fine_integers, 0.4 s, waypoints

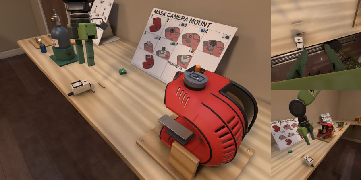R 850 177 152, -22 -14 -96, -34 -92 22, 54. Camera 382 -217 462, 74 32 -59, 40 -92 1
84966,17746,15159,28928,-5385,-2895,5442

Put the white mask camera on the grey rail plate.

85739,24079,6936,29814,-9194,1179,5442
